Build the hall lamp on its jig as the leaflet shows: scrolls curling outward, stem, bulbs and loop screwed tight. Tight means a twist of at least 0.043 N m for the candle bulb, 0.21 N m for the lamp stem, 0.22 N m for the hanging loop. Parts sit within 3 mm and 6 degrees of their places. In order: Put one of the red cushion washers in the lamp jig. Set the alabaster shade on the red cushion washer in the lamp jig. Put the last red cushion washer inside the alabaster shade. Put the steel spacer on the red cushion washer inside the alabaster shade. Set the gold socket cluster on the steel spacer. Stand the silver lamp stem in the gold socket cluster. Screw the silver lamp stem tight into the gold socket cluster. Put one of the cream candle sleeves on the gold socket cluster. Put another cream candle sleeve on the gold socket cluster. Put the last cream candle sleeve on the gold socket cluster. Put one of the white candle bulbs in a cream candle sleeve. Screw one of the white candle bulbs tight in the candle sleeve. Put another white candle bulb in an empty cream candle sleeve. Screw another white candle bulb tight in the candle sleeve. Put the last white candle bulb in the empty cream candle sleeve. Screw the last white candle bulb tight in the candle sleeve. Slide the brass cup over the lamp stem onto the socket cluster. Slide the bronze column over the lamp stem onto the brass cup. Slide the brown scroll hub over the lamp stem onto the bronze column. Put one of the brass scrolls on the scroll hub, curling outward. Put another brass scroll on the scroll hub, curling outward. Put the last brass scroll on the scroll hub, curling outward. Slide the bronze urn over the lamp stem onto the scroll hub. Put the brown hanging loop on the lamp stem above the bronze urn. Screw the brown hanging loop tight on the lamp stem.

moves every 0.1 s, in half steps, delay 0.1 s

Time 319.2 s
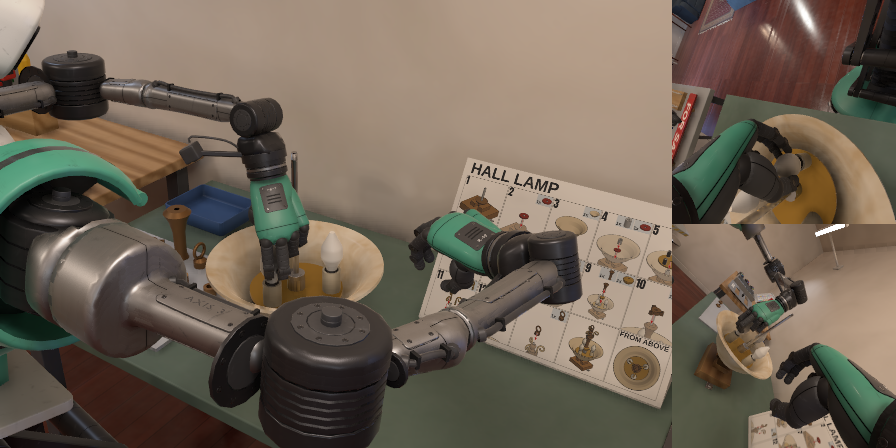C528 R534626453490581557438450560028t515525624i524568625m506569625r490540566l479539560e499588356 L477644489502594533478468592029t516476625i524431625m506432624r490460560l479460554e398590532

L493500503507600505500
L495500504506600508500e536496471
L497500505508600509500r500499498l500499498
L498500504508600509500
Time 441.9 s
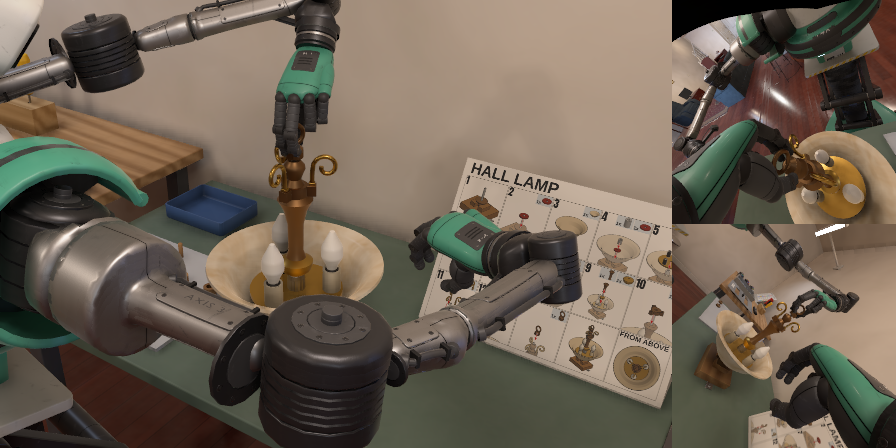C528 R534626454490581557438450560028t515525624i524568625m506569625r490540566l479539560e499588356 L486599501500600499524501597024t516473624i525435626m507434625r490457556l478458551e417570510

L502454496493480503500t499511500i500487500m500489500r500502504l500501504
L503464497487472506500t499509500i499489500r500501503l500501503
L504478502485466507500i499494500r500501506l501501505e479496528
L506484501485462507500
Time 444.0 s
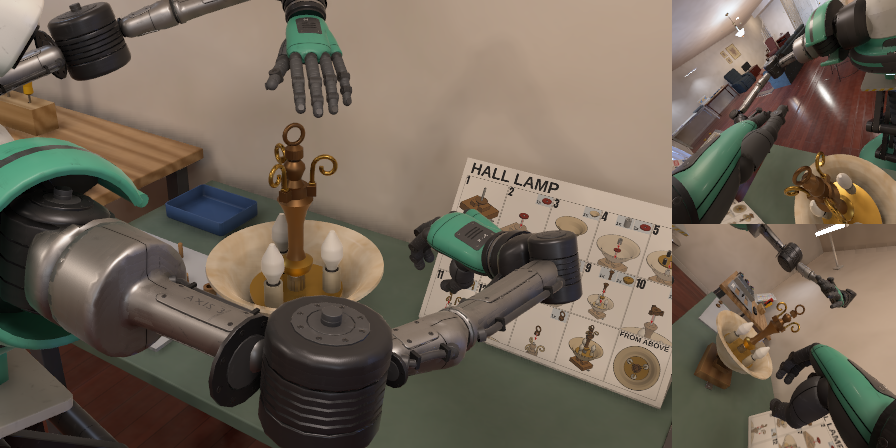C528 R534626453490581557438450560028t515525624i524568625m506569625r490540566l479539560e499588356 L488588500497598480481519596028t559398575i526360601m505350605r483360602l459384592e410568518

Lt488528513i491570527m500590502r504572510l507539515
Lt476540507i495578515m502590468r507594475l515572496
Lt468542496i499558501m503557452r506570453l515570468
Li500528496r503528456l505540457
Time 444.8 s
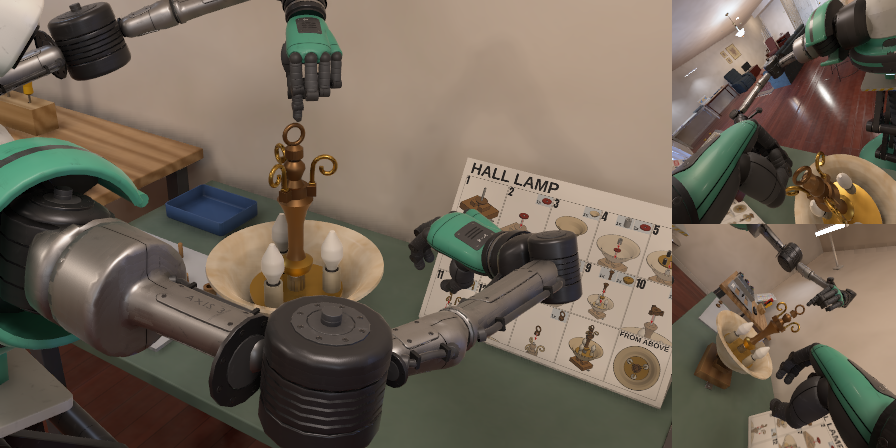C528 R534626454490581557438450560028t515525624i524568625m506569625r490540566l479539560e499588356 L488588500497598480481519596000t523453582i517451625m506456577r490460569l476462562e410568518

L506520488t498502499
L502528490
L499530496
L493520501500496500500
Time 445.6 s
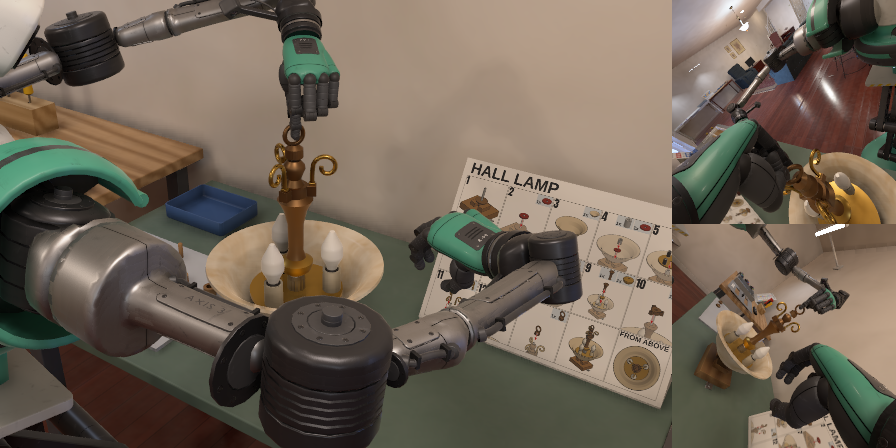C528 R534626454490581557438450560028t515525624i524568625m506569625r490540566l479539560e499588356 L487595498498598480475519595000t521456580i517453624m506457574r490460566l478461560e405573525

L482500512500478500500i500502500e451498535
L485500517500476500500i500502500
L489498522499476498500i500502499
L497500525499476498500i501504499
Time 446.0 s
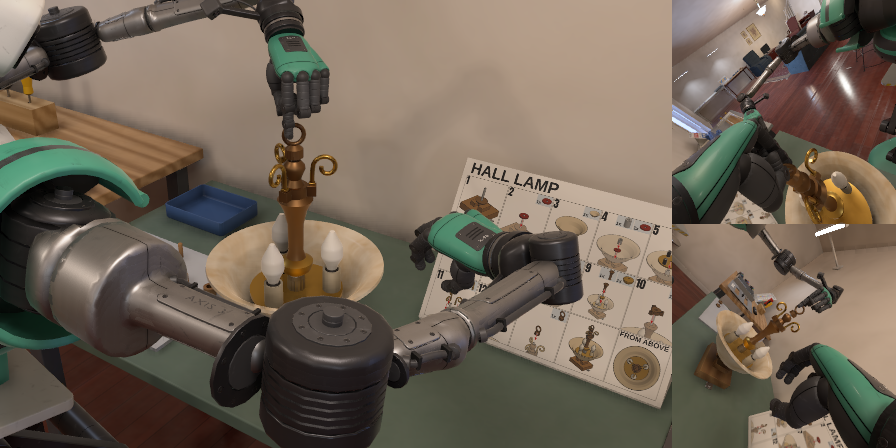C528 R535626453490581558438450560028t515525624i524568625m506569625r490540566l479539560e499588356 L484594500501598480460519590000t521456580i517449626m506457574r490460566l478461560e396572532

L506500523500476500500i501504499
L515500521500476500500i501506498
L524502520500476500500i500507498
L530502514500474500500i500506498
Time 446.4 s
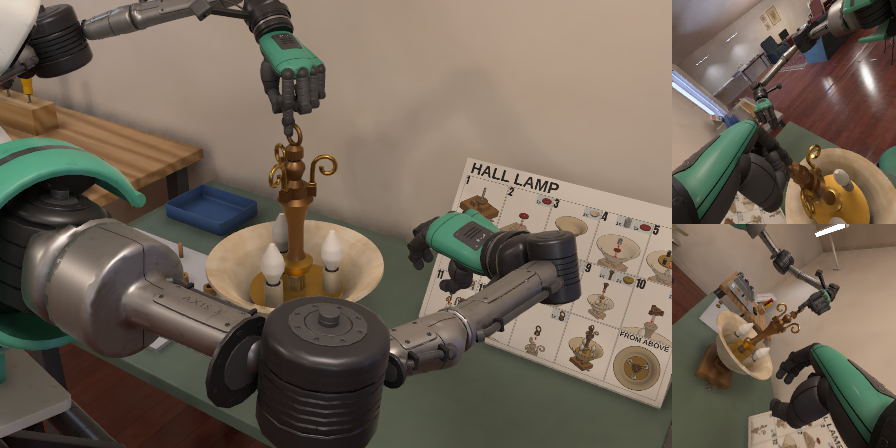C528 R534626453490581558437450560028t515525624i524568625m506569625r490540566l479539560e499588356 L484594503504598480446519582000t521456580i518448626m506457574r490460566l478461560e391573535

L531502506500474500500i500504498e493486501
L525500493500476500500i500501500
L515498480500476500500
L505498475499476498500i499495503
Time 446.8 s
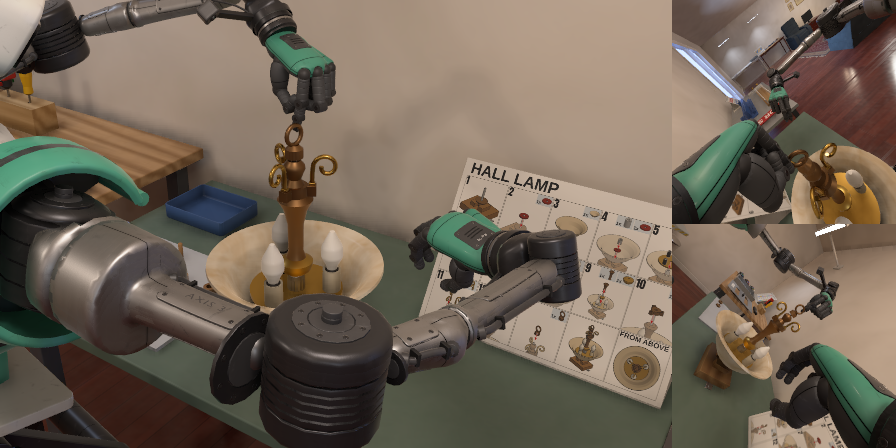C528 R534626454490581557438450560028t515525624i524568625m506569625r490540566l479539560e499588356 L489595504508598481432519571000t521456580i519461620m506457574r490460566l478461560e390571535

L496498473499476498500
L490498475502476499500i499495502
L485498479500478500500i499493502
L479496486500478500500i499496501
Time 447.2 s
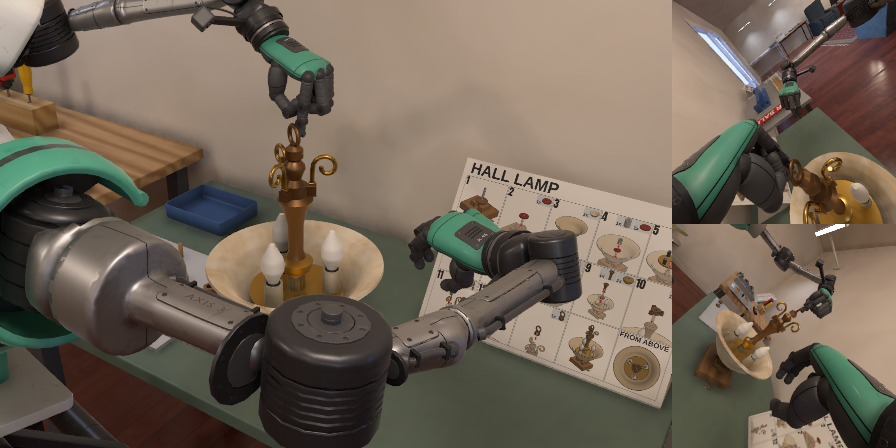C528 R534626454490581557438450560028t515525624i524568625m506569625r490540566l479539560e499588356 L489595500511598483420519557000t521457580i518455623m506457574r490460566l478461560e385568537

L475498495500476500500i499496501e458470506
L474498503500476500500i499496501e458474506
L478498510500476500500i499498501e464478503
L483500517501476502500
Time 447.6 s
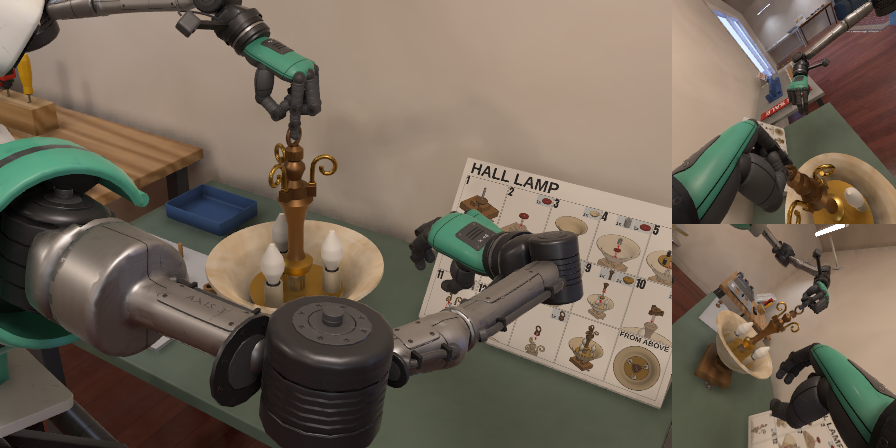C528 R535626453490581558438450560028t515525624i524568625m506569625r490540566l479539560e499588356 L485595499514598485412520543000t521456580i517449625m506457574r490460566l478461560e377563538

L488500520501476502500
L496500527500476500500i501507498
L502500532502476499500i501509497
L511500535502474499500i501510497
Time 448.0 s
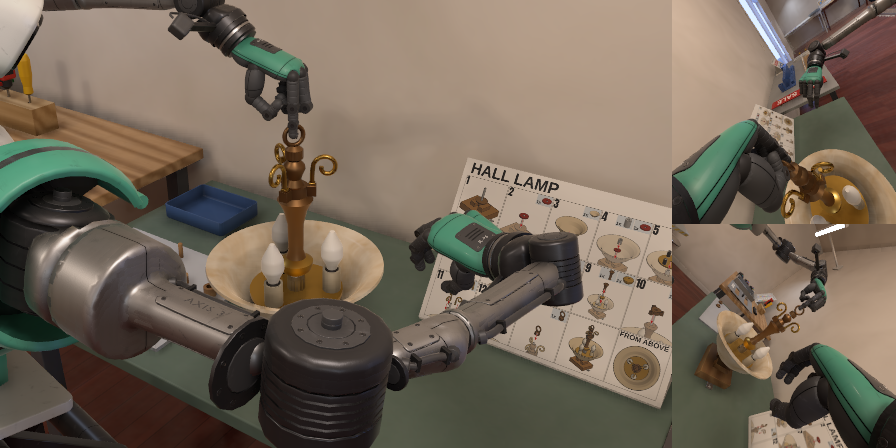C528 R534626453490581558438450560028t515525624i524568625m506569625r490540566l479539560e499588356 L483595500516598487406519528000t521456580i516443627m506457574r490460566l478461560e372559538

L516500536500474500500i501511497
L518498532500474500500
L516498520500474500500i501513496
L513498497500474500500i501507497e512460477
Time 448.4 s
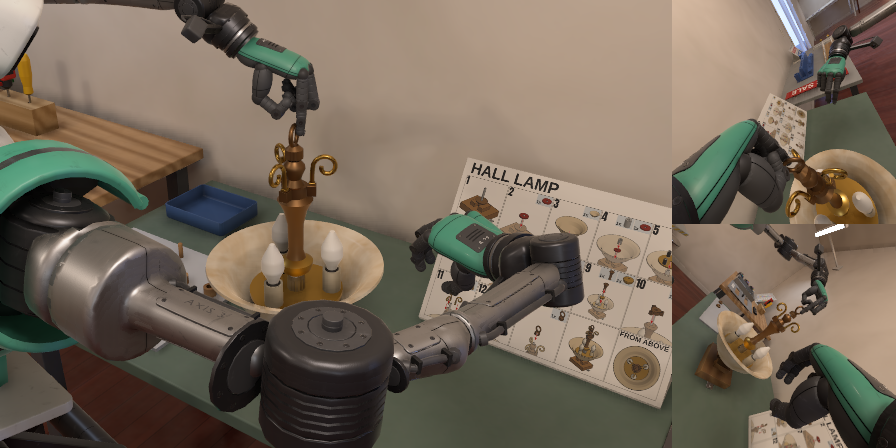C528 R535626453490581558438450560028t515525624i524568625m506569625r490540566l479539560e499588356 L487595504518598490402519511000t521456580i517448626m506457574r490460566l478461560e373555536

L510498481503474500500i501506498
L505498475503476500500
L501500479502478499500i500503499
L500500490500486500500i500499500
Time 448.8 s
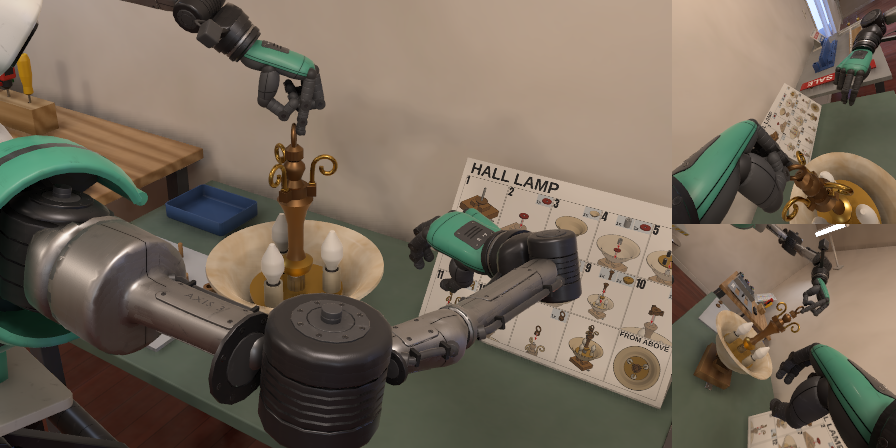C528 R534626453490581557437450560028t515525624i524568625m506569625r490540566l479539560e499588356 L489595502520598494402519493000t521456580i518456623m506457574r490460566l478461560e375547532

Li500498501
L498500501
hold
L497498497500498500500i499498501
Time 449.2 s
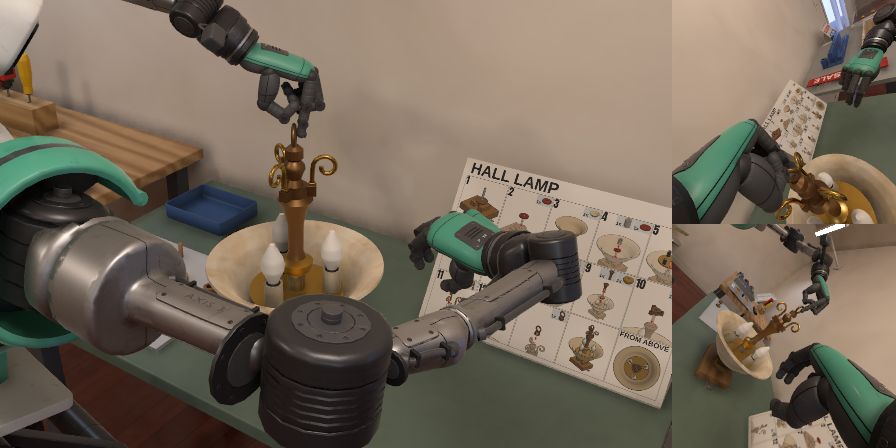C528 R534626454490581557438450560028t515525624i524568625m506569625r490540566l479539560e499588356 L489595501520598495403519487000t521456580i518455624m506457574r490460566l478461560e376545530

L494498492500490500500i499498501
L487498487500482500500
L481498490502478499500
L478500495501476502500e492472481
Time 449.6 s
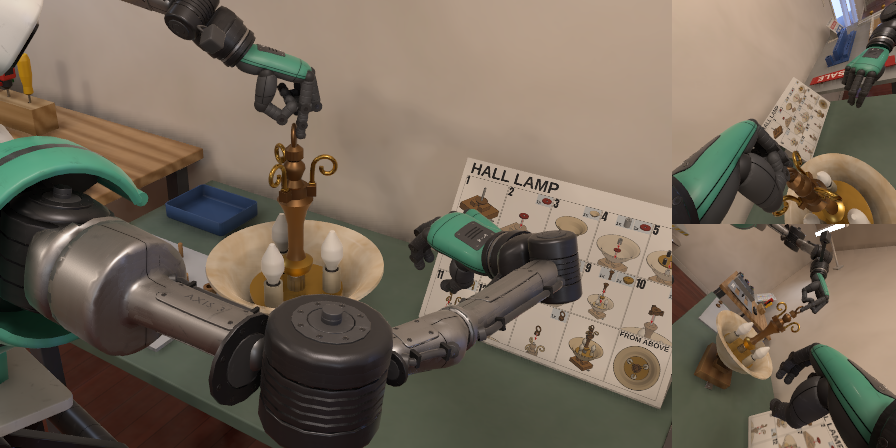C528 R534626454490581557438450560028t515525624i524568625m506569625r490540566l479539560e499588356 L488595499520598496404519480000t521456580i517452624m506457574r490460566l478461560e375543528

L477500500501476502500
L478498508500476500500
L481500518500476500500i501504499
L486502524500476500500
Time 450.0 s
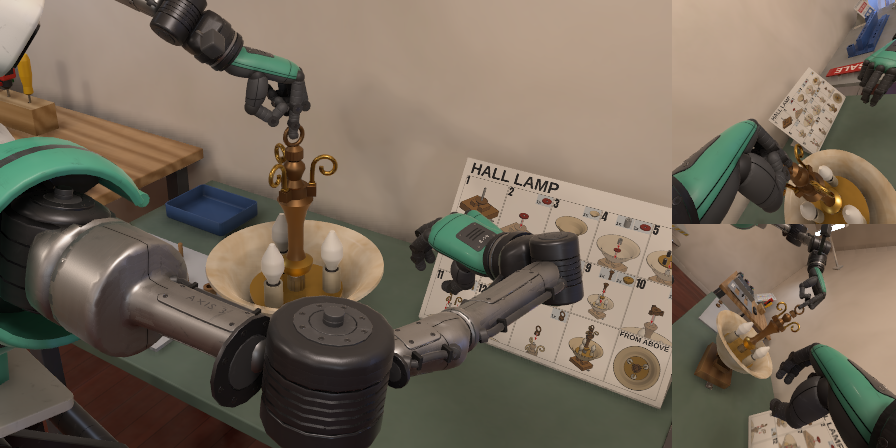C528 R535626453490581558438450560028t515525624i524568625m506569625r490540566l479539560e499588356 L484595499521598500409520464000t521456580i517450625m506457574r490460566l478461560e374538525

L496502527501476502500
L503502526501474502500
L510500522500474500500e522488480
L518500516500476500500i499496501e530488476
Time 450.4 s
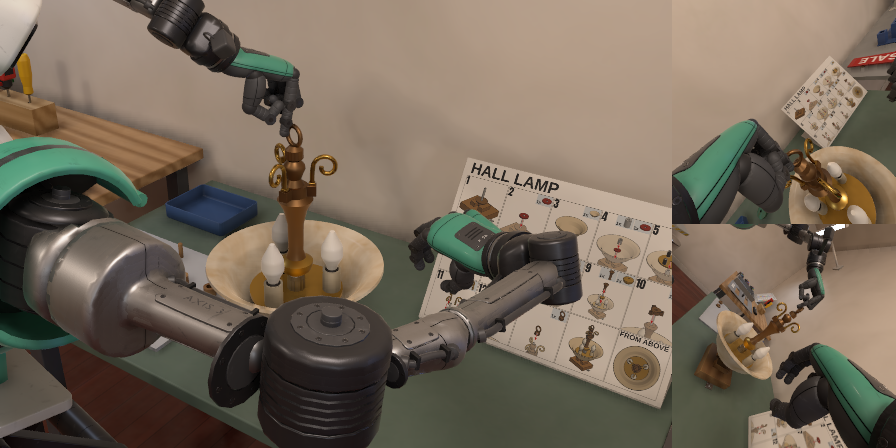C528 R534626453490581558438450560028t515525624i524568625m506569625r490540566l479539560e499588356 L483595503520598504416519449000t521456580i518458623m506457574r490460566l478461560e375536523

L525500508500476500500e535490474
L527500499500476500500i498493503
L524500488500476500500i498489504
L519500482500476500500i498490504e541502477
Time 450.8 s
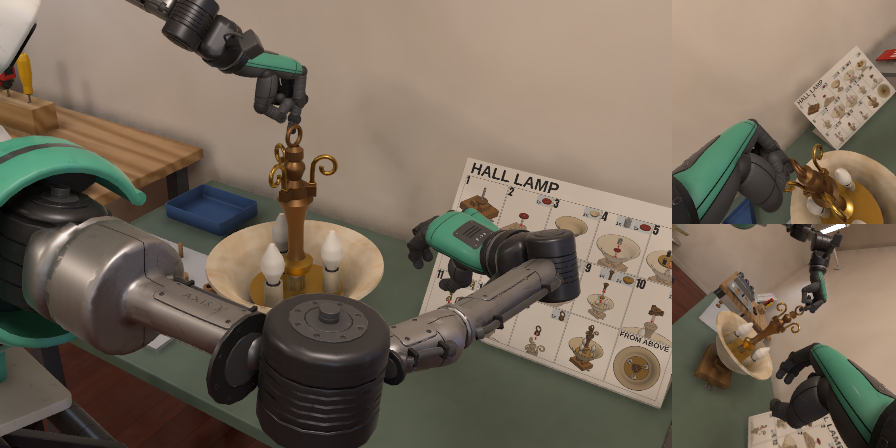C528 R534626454490581557437450560028t515525624i524568625m506569625r490540566l479539560e499588356 L486595505519598507427519435000t521456580i518458622m506457574r490460566l478461560e381534518

L511500478501476502500e539508484
L504500476500476500500i498495501e533504481
L494500477500476500500i499499500
L488500479500478500500i500502499
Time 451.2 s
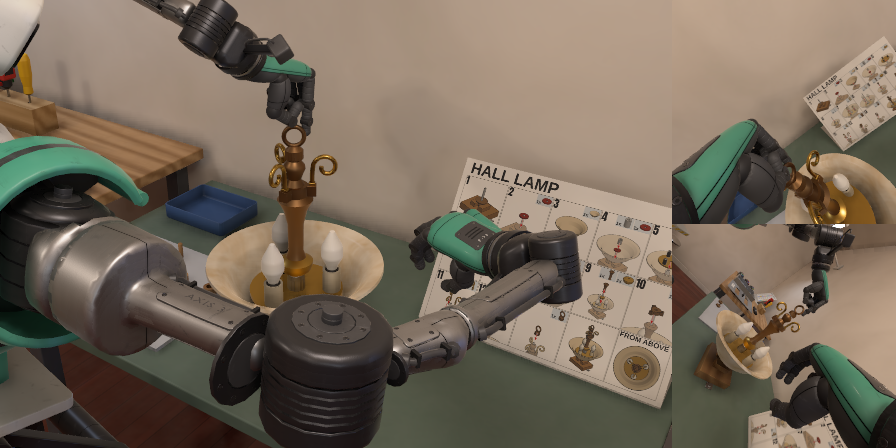C528 R534626454490581557438450560028t515525624i524568625m506569625r490540566l479539560e499588356 L489595501518598511440519423000t521456580i516445627m506457574r490460566l478461560e389534513

L482500484498478501500i500503499
L478500489500476503500i500504499
L475500497500476503500i500506499
L472500507501476502500i501506498
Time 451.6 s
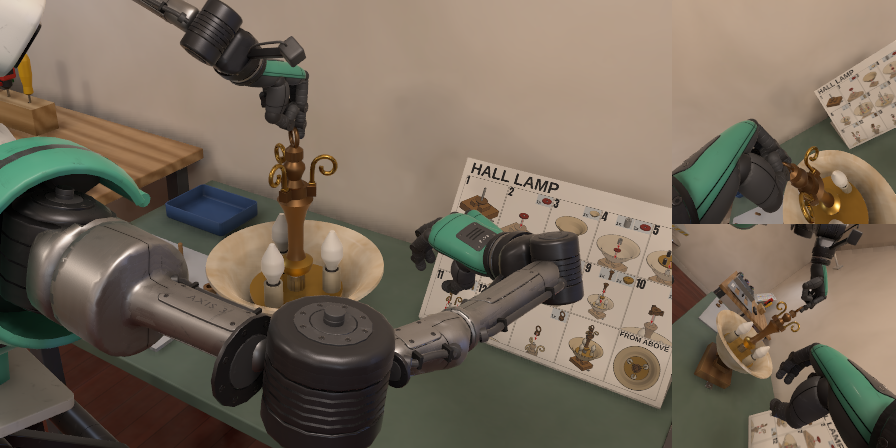C528 R535626453490581557438450560028t515525624i524568625m506569625r490540566l479539560e499588356 L486595498516598513453519414000t521456580i516446626m506457574r490460566l478461560e392533509

L475500517500476500500i501507498
L480500524500474500500i501505498
L495502525498474501500i500501500
L506502523498476501500i499498501e520504484
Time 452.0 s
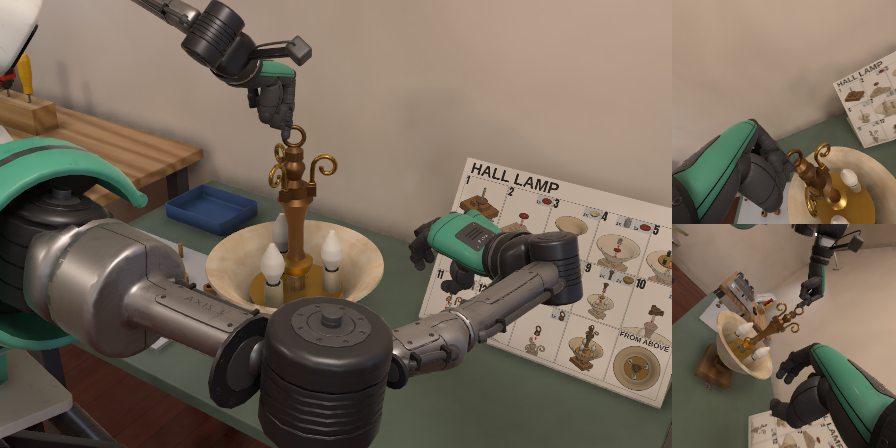C528 R534626453490581558438450560028t515525624i524568625m506569625r490540566l479539560e499588356 L482595500513598516469520407000t521456580i518459622m506457574r490460566l478461560e394532507

L512502518500480500500
L514502514500484500500i498492503
Li498491503
Li498491503
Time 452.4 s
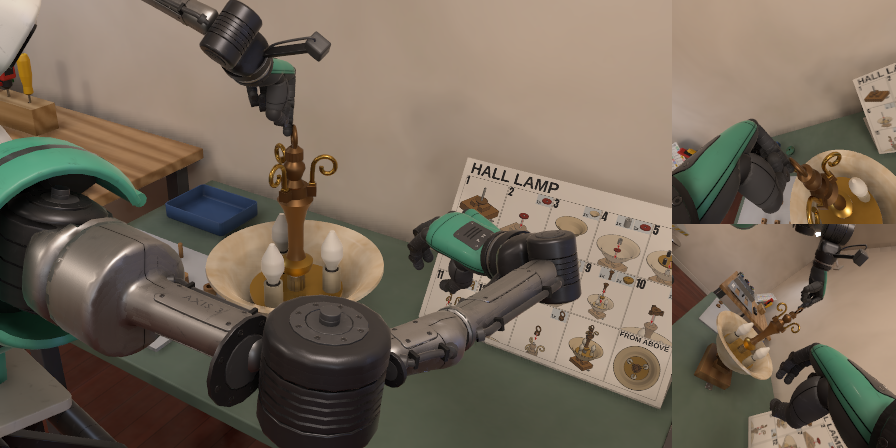C528 R534626453490581557437450560028t515525624i524568625m506569625r490540566l479539560e499588356 L483595503511598518483519403000t521457581i518458622m506457574r490460566l478461560e397533504

L496498498i498492502
L488492492i499495502
L488482489i499496501
L494472492i500499500
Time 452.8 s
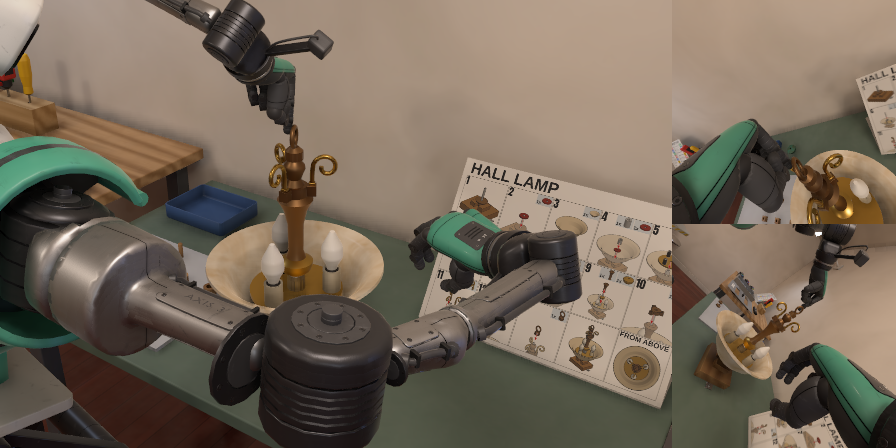C528 R534626454490581557438450560028t515525624i524568625m506569625r490540566l479539560e499588356 L482595503511598517484519403000t521456580i517452625m506457574r490460566l478461560e397533504

L501470494i500501500
L503476495i500503499
L503488497
L502496499i500501500
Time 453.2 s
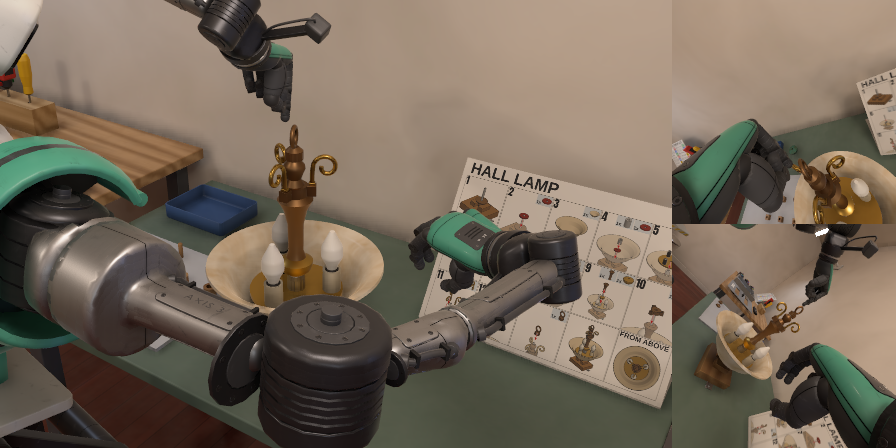C528 R534626453490581557438450560028t515525624i524568625m506569625r490540566l479539560e499588356 L482589502510598517484519403000t521456580i517451625m506457574r490460566l478461560e396532503

hold
hold
hold
Lt500500508i499492502m500500504
Lt498508529i500472504m499495522
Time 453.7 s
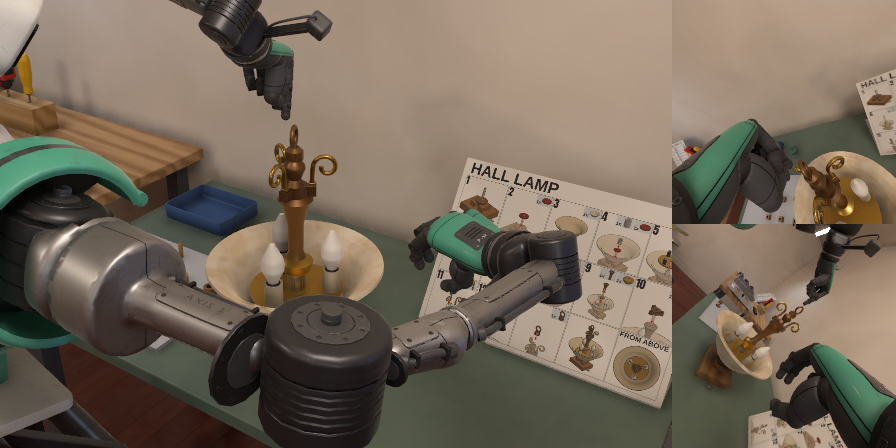C528 R534626453490581557438450560028t515525624i524568625m506569625r490540566l479539560e499588356 L482589502510598517484519403000t521456581i517452625m506457574r490460566l478461560e396532503

Lt496532542i502458503m498471544
Lt495551534i504454498m499446544l501500500
Lt496546515i506467495m500448527
Lt498529500i505483496m502463507
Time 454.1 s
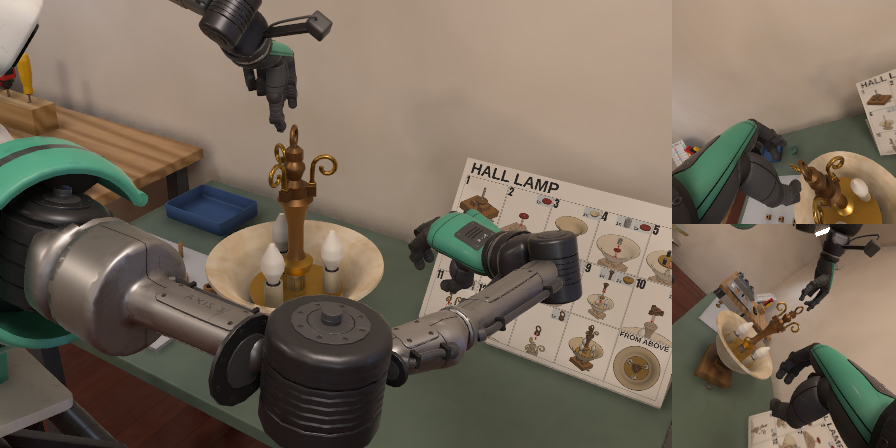C528 R534626453490581557438450560028t515525624i524568625m506569625r490540566l479539560e499588356 L482589502510598517484519403066t516493626i519405627m504419623r490460566l478461560e396532503

Lm502483500
hold
hold
L503502500497498503500t500491501i500507501m500506500
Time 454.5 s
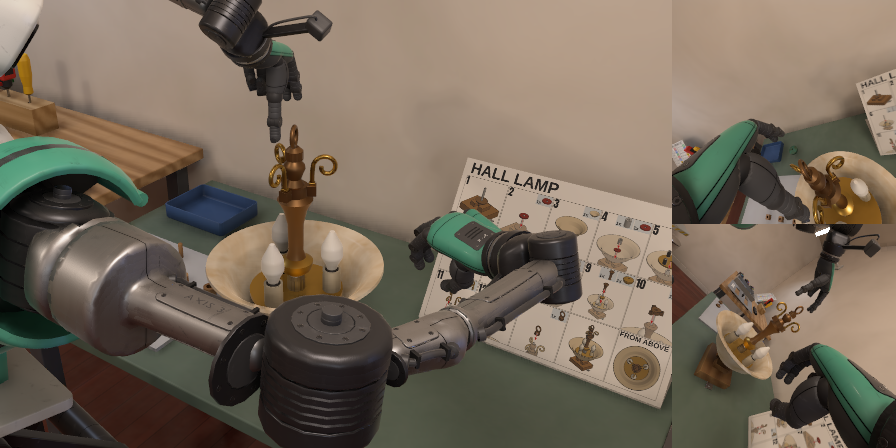C528 R534626453490581557438450560028t515525624i524568625m506569625r490540566l479539560e499588356 L482589502510598517484519403096t515512623i523394624m506394625r490460566l479461560e396532503

L506508501494498505500t500485501i500513501m500512500
L507512499491500505500t500485501i500514501m500512500
L508510501491500505500t500488500i501511500m500512500
L507510502489500506500t500488500i501511500m500512500
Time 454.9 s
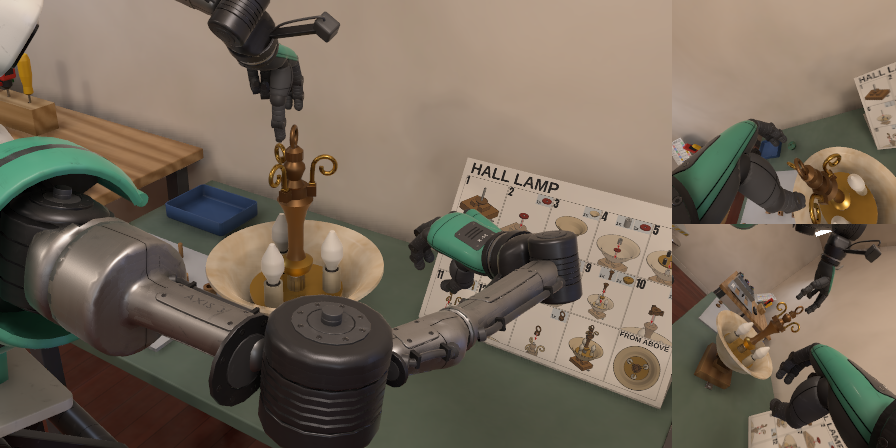C528 R534626453490581557438450560028t515525624i524568625m506569625r490540566l479539560e499588356 L483591502507599513485514402075t515497624i523408626m506405625r490460566l479461560e398533503

L508512501489500506500t500486500i500511500m500512500
L507512499491500505500t500487500i500511500m500512500
L507512499491500505500t500491500i500511500m500512500
L507516502491500505500t500499500i500501500m500501500e508508501
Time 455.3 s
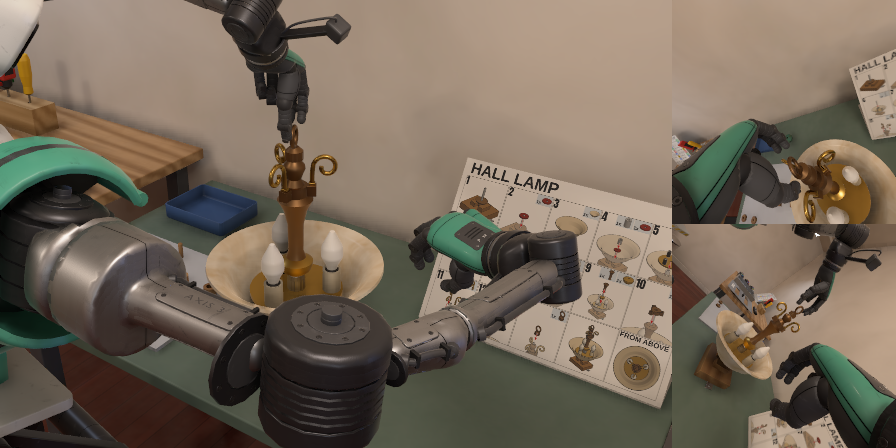C528 R534626454490581557438450560028t515525624i524568625m506569625r490540566l479539560e499588356 L485593501503600505484506401046t515482624i524422626m506420625r490460566l479461560e400536505

L507520502491500505500t500494499i499504499m500503499r500500498l500499498
L502526499t500499500i500503500m500503500r500500501l500499500
L500528497t500496499i500505499m500505499r500499500l500500499
L499528498t501491498i500506499m500506499r500499498l501500498
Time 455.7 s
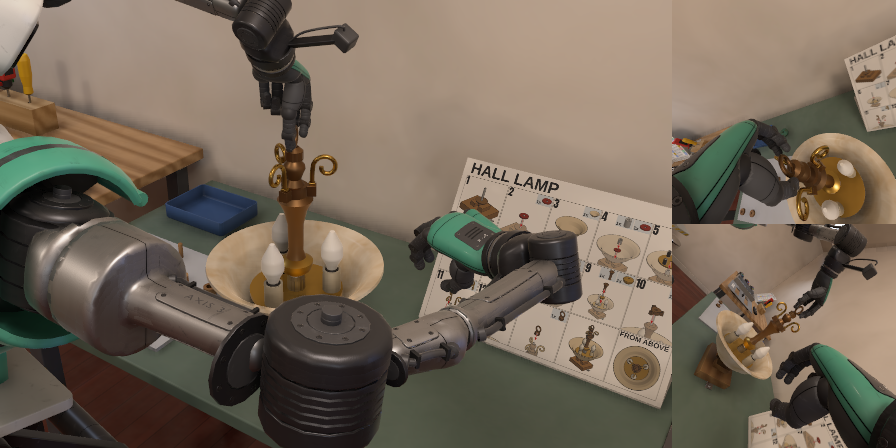C528 R534626453490581557438450560028t515525624i524568625m506569625r490540566l479539560e499588356 L486598501500600500484500401037t515478624i523427625m506426625r490460565l478461559e402538505

L500526500t501484496i499509498m500508498r500500497e506514511
L500516500t500503501i500498501m500500501r500501501l501500501
Lt499508502r500500502l500500502
Lt499509502r500500502
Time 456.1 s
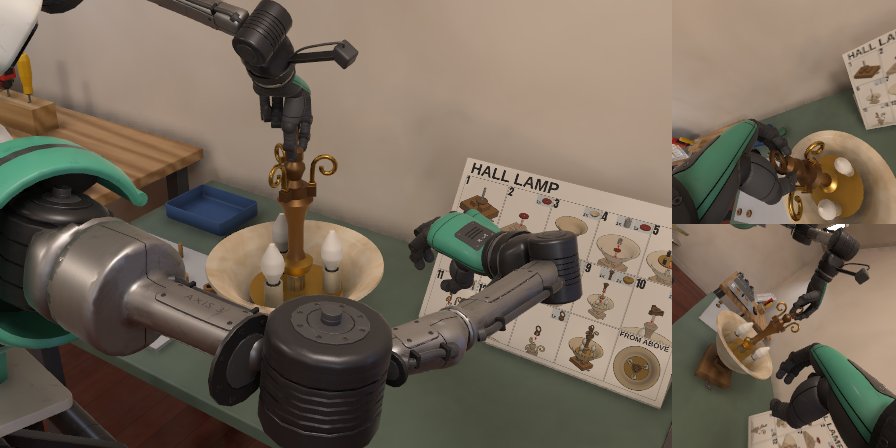C528 R534626453490581557438450560028t515525624i524568625m506569625r490540566l479539560e499588356 L486602501500600501484501401027t515473623i523431625m506430624r490460565l479461558e403540507

Lr500500501l500500501
Lt500501500
hold
Lt500493500i500506500m500505500
Lt500494500
Lt500495500i500506500m500505500
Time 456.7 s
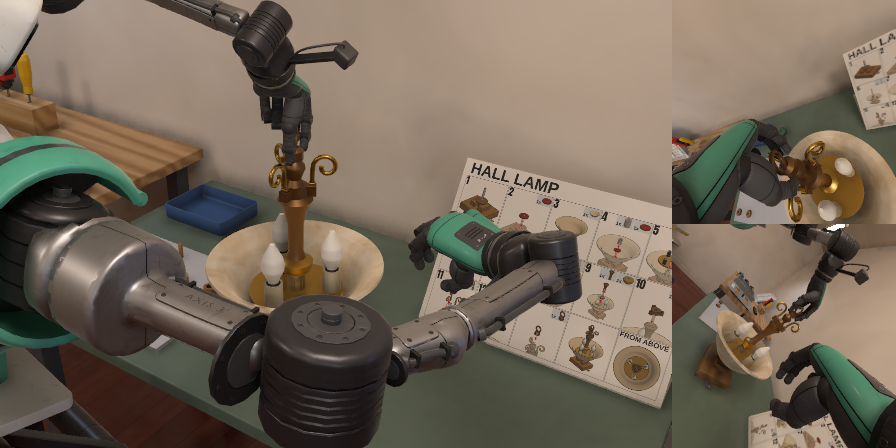C528 R534626453490581557438450560028t515525624i524568625m506569625r490540566l479539560e499588356 L486603501500600501484501401035t515478624i524428626m506429625r490460566l479461560e403541507

Lt500495500i500506500m500505500
Lt500495500i500506500m500505500
Lt501500500i500506500m500505500
Lt501493498i499504499m500503499
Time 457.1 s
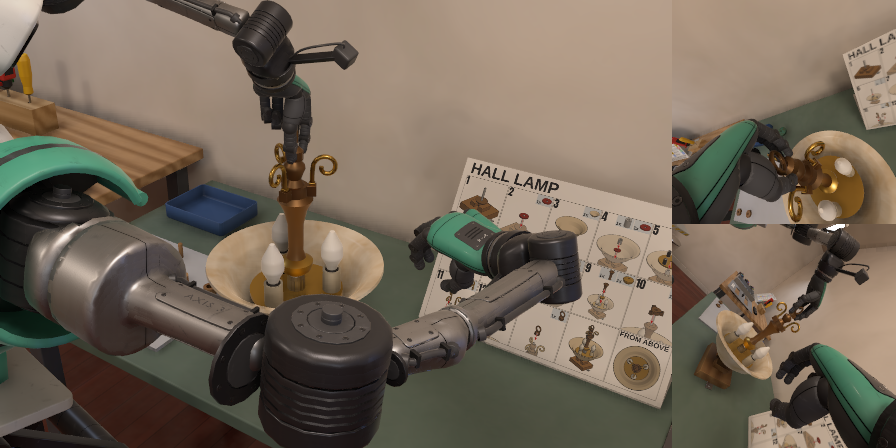C528 R534626453490581557438450560028t515525624i524568625m506569625r490540566l479539560e499588356 L486603501500600501484501401022t515473625i524436626m506435626r490460566l479461560e403541507

Lt502477492i498511496m499510495r500500498l500500498
Lt504463484i497517493m499516492r500500497l501500497
Lt505460481i497520491m499517491
Lm499518492r500500497l501499497
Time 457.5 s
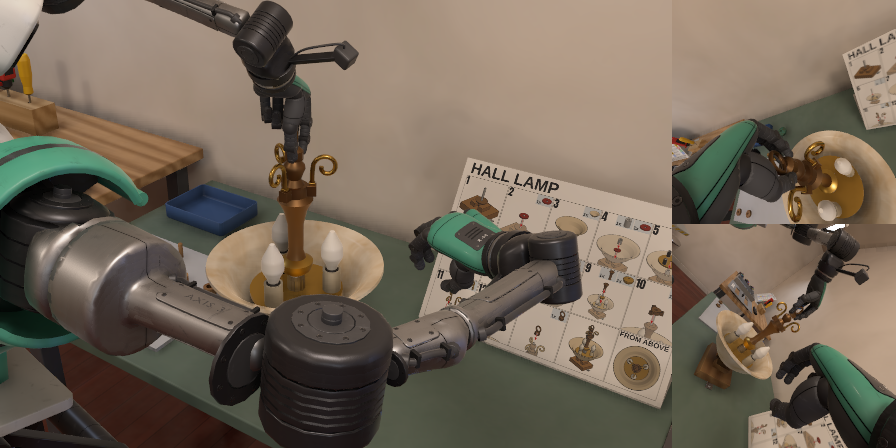C528 R534626453490581557438450560028t515525624i524568625m506569625r490540566l479539560e499588356 L486603501500600501484501401018t515471624i523438626m506437625r490460564l479461557e403541507

L498498501498504501500t504462482m499518491r500500497
L498498501498510501500i497520492l500500498
L498498501500516500500r500500497l500500498
L498498501500524500500
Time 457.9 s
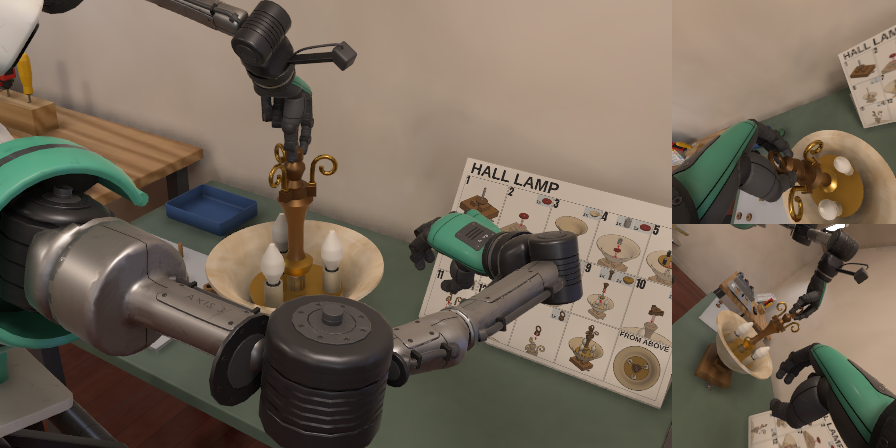C528 R534626453490581557438450560028t515525624i524568625m506569625r490540566l479539560e499588356 L486603501500600500479500402017t515470624i524438625m504438624r490460561l479460555e403541508

L498498501499532498500r500499497l500499498
L498496501499536498500
L498496501500538500500
L498496501500538500500t503462482r500499498l500499498
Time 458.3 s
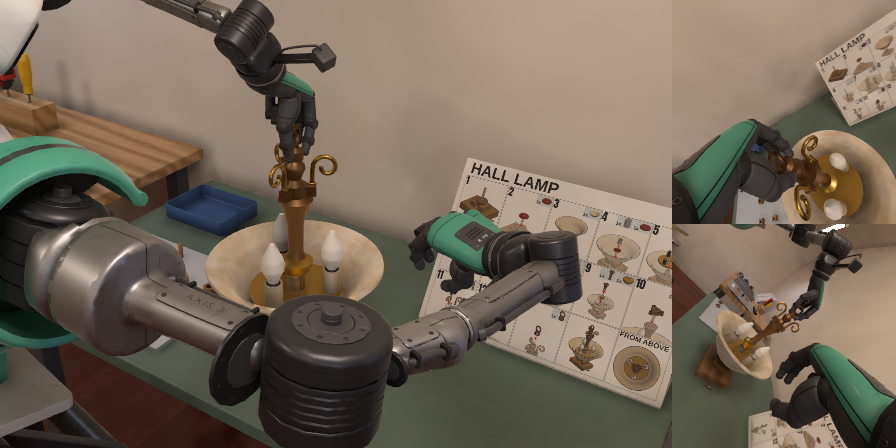C528 R534626453490581557438450560028t515525624i524568625m506569625r490540566l479539560e499588356 L486603501500600500457500410017t516470624i525438625m504438624r490459558l479460553e398541512

L498496501500538500500e472502525
L500496503500538500500
L498496504500538500500r499498499
L498496504499538498500
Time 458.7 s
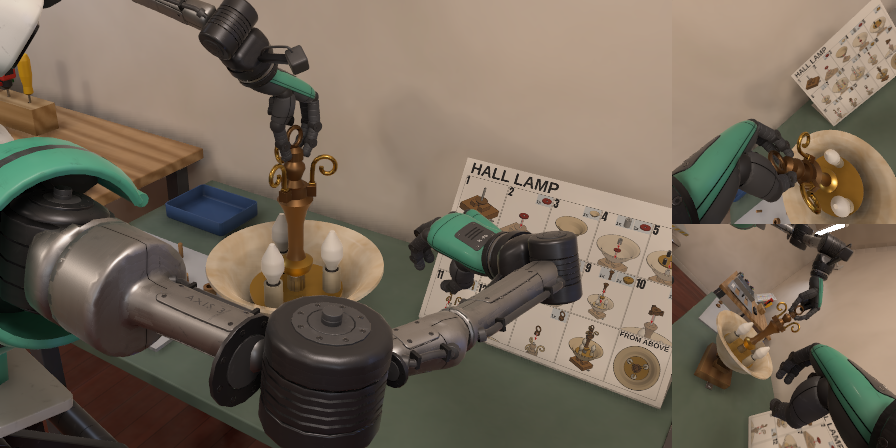C528 R534626453490581557438450560028t515525624i524568625m506569625r490540566l479539560e499588356 L486603501500600500433500425017t515470624i525438625m504438624r490459556l478459551e393541518

L498496504499538498500e473510527
L500496503500538500500
L498498501500538500500
L498498501499538498500
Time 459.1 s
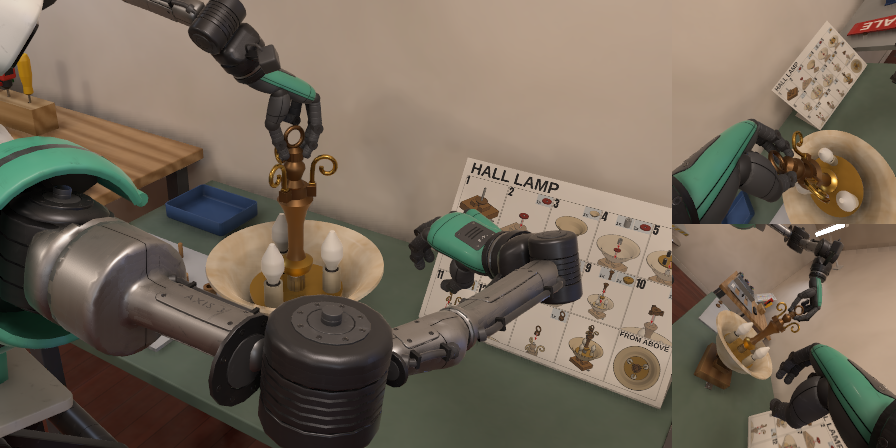C528 R534626453490581557438450560028t515525624i524568625m506569625r490540566l479539560e499588356 L486603501500600500415500447017t515470624i525438625m504438624r490457556l478459551e388544523

L500498503499538498500
L500498503500538500500t502462482i496521491
L500498503500538500500e487520519
L500498503498538501500
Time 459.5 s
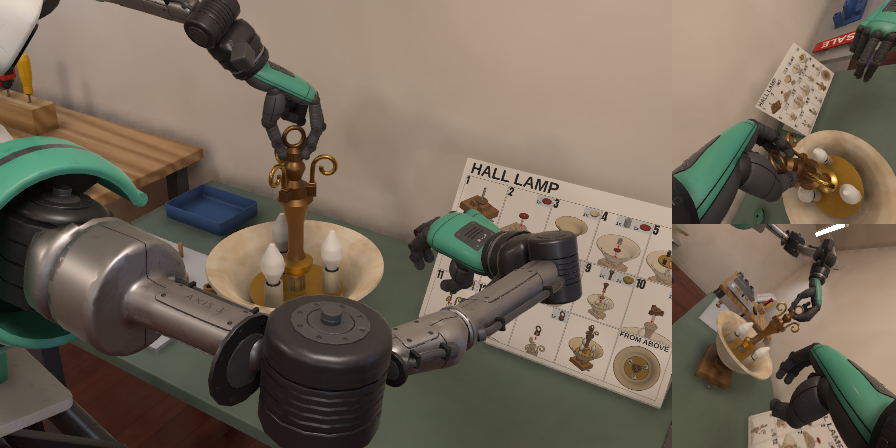C528 R534626453490581557438450560028t515525624i524568625m506569625r490540566l479539560e499588356 L486603501500600500404500473016t515470624i526439625m504438624r490457556l478459551e384549529

L500498503500538500500
L501498504500538500500
L501498504500538500500
L501498504498538501500
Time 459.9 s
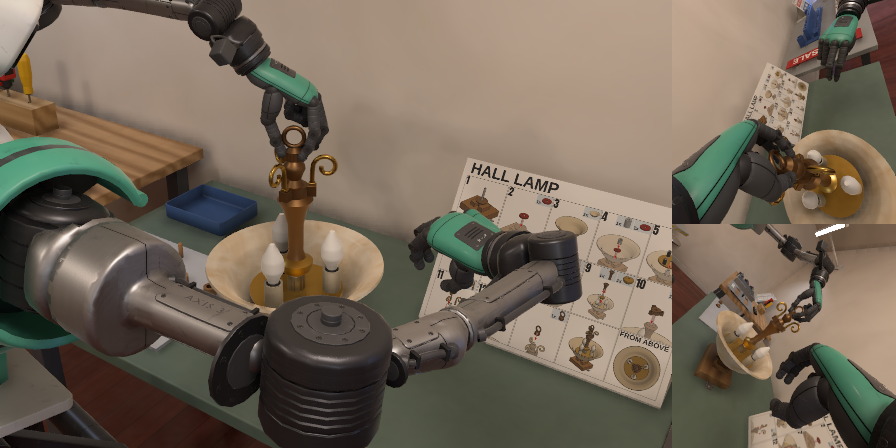C528 R534626453490581557438450560028t515525624i524568625m506569625r490540566l479539560e499588356 L486603501500600501400500501016t514470624i527440625m504438624r490457556l478459551e382554533

L501498504498540501500e502528512
L500498503499540498500
L500498503499538498500
L501498504500538500500
